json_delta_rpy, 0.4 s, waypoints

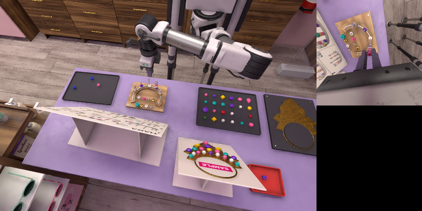R 496 -212 144, 0 0 -100, -100 4 0, 15. Base. Camera 975 -77 714, -48 -10 -87, -19 98 -1

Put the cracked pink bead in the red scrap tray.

{"arm": {"position": {"x": 79.2, "y": 121.8, "z": 18.1}, "rotation": {"roll": 0.3, "pitch": -0.2, "yaw": -10.0}, "grip": 0.09}}
